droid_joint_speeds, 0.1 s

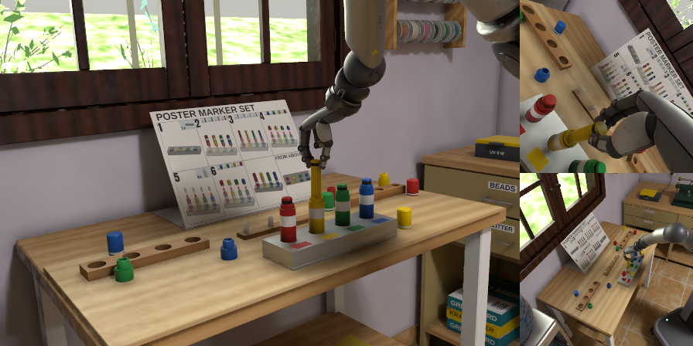R joints 134 -11 -51 135 131 -36 -104, 352 -399 182, 1 -1 -100, 70 -71 2, 12, tips 12 25 104, 19 50 105, 5 49 105, -8 36 46. Torso joints 831. Base. Camera 444 533 365, 2 -98 -21, -100 -1 -4

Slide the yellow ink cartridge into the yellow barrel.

[-0.12, 0.01, 0.02, -0.01, 0.12, -0.07, -0.05, 1.00, 0.000, 0.000, 0.000, 0.000, 0.000, 0.000, 0.000, 0.000, 0.000, 0.000, 0.000, 0.000, 0.000, 0.000, 0.000, 0.00]
